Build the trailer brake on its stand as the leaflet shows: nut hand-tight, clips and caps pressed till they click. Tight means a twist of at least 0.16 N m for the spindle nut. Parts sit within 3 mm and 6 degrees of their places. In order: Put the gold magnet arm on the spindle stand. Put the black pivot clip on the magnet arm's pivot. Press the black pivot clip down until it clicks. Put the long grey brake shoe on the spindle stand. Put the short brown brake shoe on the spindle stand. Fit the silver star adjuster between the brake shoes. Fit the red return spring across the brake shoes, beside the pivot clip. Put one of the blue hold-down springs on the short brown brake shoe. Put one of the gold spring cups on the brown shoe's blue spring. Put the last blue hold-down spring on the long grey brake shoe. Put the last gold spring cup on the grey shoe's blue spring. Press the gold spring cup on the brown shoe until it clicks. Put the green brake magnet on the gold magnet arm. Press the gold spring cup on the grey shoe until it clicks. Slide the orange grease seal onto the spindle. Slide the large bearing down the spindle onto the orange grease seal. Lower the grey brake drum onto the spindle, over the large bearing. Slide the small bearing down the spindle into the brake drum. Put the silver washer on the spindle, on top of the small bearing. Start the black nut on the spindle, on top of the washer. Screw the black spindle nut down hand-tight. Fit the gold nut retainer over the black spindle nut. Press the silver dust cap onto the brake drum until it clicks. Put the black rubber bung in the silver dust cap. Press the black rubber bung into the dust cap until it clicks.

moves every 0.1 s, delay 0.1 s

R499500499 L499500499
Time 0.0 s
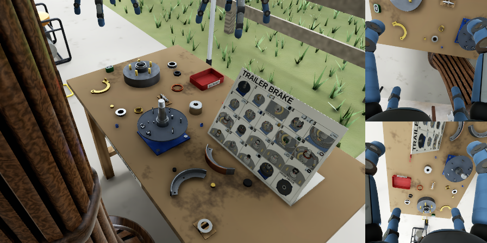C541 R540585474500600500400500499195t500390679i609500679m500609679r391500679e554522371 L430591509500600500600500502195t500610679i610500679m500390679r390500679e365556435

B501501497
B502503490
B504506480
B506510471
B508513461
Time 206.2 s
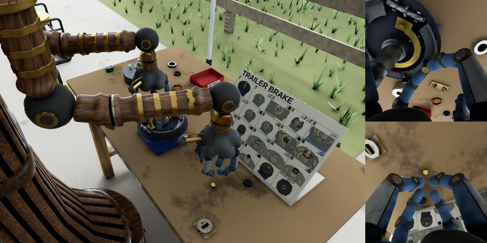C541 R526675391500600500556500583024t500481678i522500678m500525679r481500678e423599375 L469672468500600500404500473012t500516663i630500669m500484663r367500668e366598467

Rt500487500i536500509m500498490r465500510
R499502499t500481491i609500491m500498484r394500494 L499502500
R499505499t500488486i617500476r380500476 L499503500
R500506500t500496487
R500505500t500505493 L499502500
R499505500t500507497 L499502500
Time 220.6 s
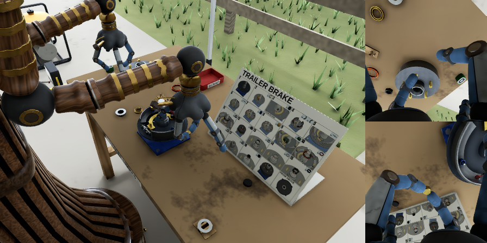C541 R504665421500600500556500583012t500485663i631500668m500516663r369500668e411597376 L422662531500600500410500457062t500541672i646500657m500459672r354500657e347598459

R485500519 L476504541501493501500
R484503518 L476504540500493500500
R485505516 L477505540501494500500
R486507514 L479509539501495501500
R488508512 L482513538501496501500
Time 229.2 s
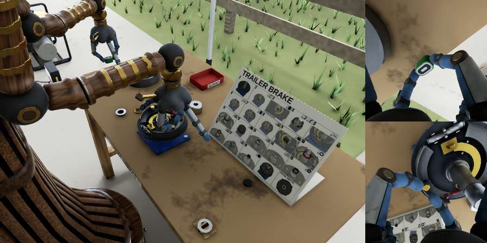C541 R491671438500600500556500583022t500479663i645500658m500521663r354500658e407597376 L400679580500600500420500440038t500525679i646500657m500467685r354500657e365598483

Rt500503500m500497500 L499499499t500492497
Rt500506500m500495500 L499495497t500489498m500509498
Rm500495500 L499490493
Rt500506500m500495500 L499484488
Rt500506500m500495500 L499479484500502499500
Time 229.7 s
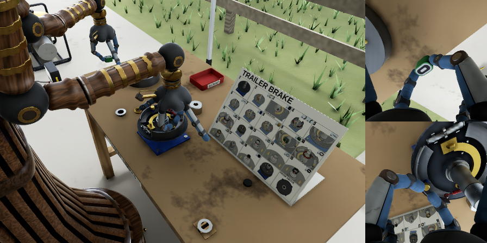C541 R491671438500600500556500583013t500484663i646500657m500517663r357500660e407597376 L400677579500600500420500440037t500521679i646500657m500465686r354500657e364598482

Rt500506500m500495500 L502478478499505499500
Rt500506500m500495500 L505480474499508500500
Rm500494500 L507487471499512500500
Rt500501499m500497499 L509493469499516499500
Rt500504496i498500501m500493495r498500498 L511496468500517499500
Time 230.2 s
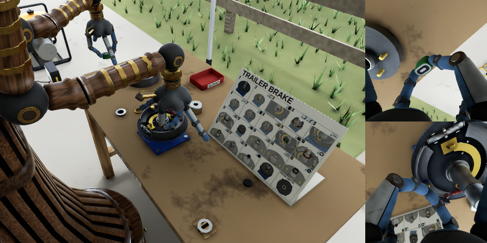C541 R491671438500600500556500583000t500492664i646500658m500510664r357500660e407597376 L402666567501600500413501450037t500521679i646500657m500464686r354500657e358599472

Rt500511492i495500504m500485488r501500501 L512496467500518499500
Rt500515488i492500506m500478481r505500504 L513497466499518499500
Rt500515487i492500506m500478480r507500506 L513497467499518499500
Ri492500506m500478480r508500506 L512498467499518499500
Ri492500506r508500506 L512498467499517499500
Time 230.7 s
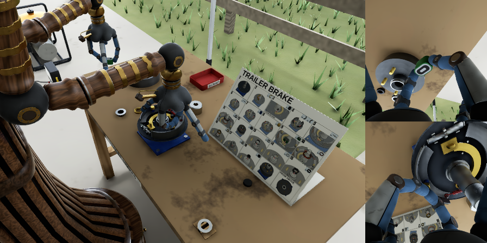C541 R491671438500600500556500583000t500495662i638500663m500508662r362500664e407597376 L408664549502600499402502482036t500521679i646500657m500464686r354500657e350598463

Ri492500505r507500505 L512497467499517499500
Ri492500505 L512497467499518498500
Ri492500505r502500501 L512497466499518498500
Ri492500505 L513497467499518499500
Ri491500504r501500501 L513497467499518499500
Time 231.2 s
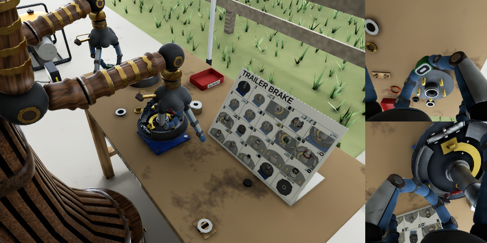C541 R491671438500600500556500583000t500495662i627500671m500508662r371500671e407597376 L415662531504600497401504516036t500521679i646500657m500464686r354500657e342597456

Ri493500504r504500502 L513497467499518499500
Ri494500503r504500502 L512498467500517499500
Rr502500501 L513497468500517499500
Rr503500502 L512497467499518499500
Rr504500502 L512497467499518499500
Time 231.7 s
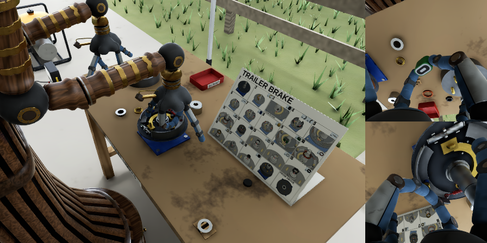C541 R491671438500600500556500583000t500495662i616500677m500508662r375500673e407597376 L422660513504600496413505549036t500521679i646500657m500464686r354500657e336596453

Rr503500501 L512497467499518499500
L512497468499517499500
Rr502500501 L511497472499515499500
Rr504500502 L509498476499513499500
L506499483499510499500
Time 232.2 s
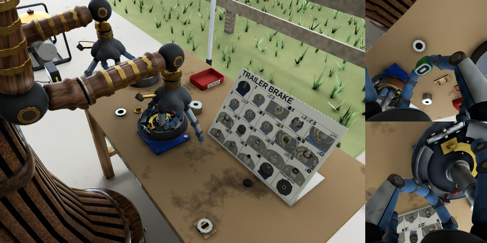C541 R491671438500600501556500583000t500495662i616500677m500508662r379500675e407597376 L428659495503600494433507574036t500521679i646500657m500464686r354500657e333595454

L504499489500506499500
Rr502500501 L502499494
hold
L499501499499500500500
Rr501500500 L499501500
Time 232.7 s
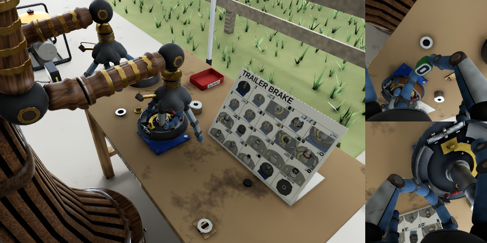C541 R491671438500600501556500583000t500495662i616500677m500508662r383500677e407597376 L430658490504600494441507581036t500520679i646500657m500464686r354500657e332595455

hold
Rr501500500
hold
R500502500
R500503500
hold
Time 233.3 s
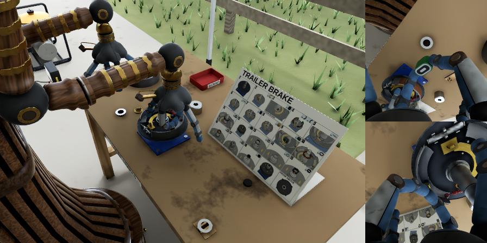C541 R491671438500600501556500583000t500495662i616500677m500508662r385500677e408597376 L430658490503600493441508581036t500520679i646500657m500464686r354500657e332595455

R499502499
R499502499
R499503500
R500503500
hold
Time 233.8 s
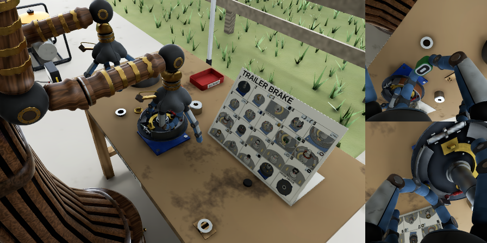C541 R491672438500600500556500583000t500495662i616500677m500508662r385500677e408597376 L430658490503600493441508581036t500520679i646500657m500464686r354500657e332595455

R500503499
hold
R499503499
R499504499
R499505499
hold
R500506499
hold
R499507499
R499508499
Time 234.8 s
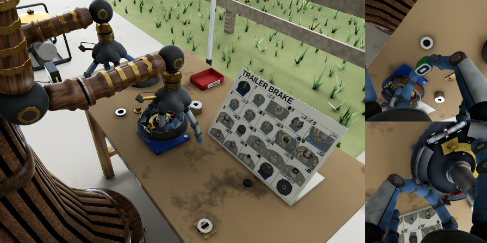C541 R491673438500600501556499583000t500495661i616500677m500508662r385500677e408597376 L430658490503600493441508581036t500520679i646500657m500464686r354500657e332595455

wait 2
R500504499 L501500497
R501499498 L503500495
R502492494 L504501492500500499500
R504484490 L505501488
R506483484 L505500483499501499500
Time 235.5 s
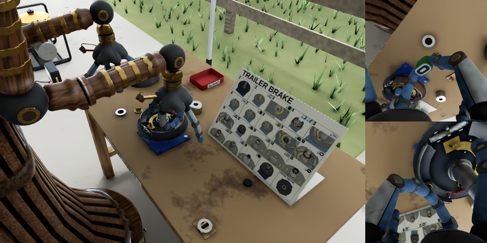C541 R492670436500600501556500583000t500495662i616500677m500508662r385500677e407597376 L432658487504600493441508581036t500521679i646500657m500464686r354500657e332595455

R509485479 L507500481
R512491472499500500500 L509501478499500499500
R514496468 L510501476499500499500
R514499466 L510501475498501499500
R514499465 L510501475498501498500
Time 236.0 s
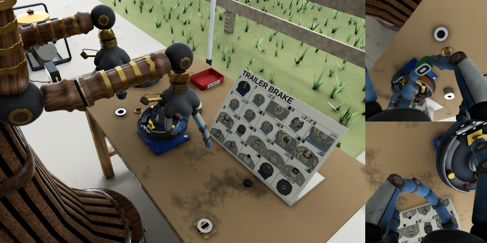C541 R498664423500600500556500583000t500495662i616500677m500508662r385500677e405596375 L436658476505599491442510581036t500521679i646500657m500464686r354500657e332595455

R515499465 L510502476
R515499465e500500503 L510502476499501499500
R514499465 L512502477499501499500
R513500465 L514502479499500499500
R513502465 L515503479499500499500
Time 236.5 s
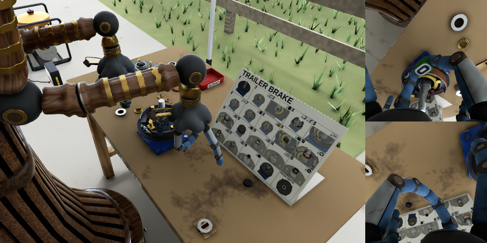C541 R505663403500600500556500583000t500495662i616500677m500508662r385500677e405596375 L443659462507599489444513582036t500520679i646500657m500464686r354500657e335596456

R511505465 L516503480
R509507465 L518503481499500499500
R508509465 L519503483
R507510465 L521504485
R506511465 L521505486
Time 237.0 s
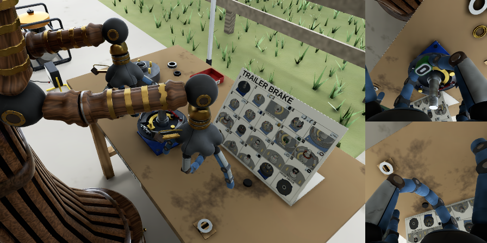C541 R511666384500600500556500583000t500495662i616500677m500508662r385500677e407597375 L452661452508599488443514581036t500521679i646500657m500464686r354500657e342597458

R506511465 L520506489
R506512464 L520506492
R506511464 L519507496
R506510466 L517508499
R505509470 L513508501
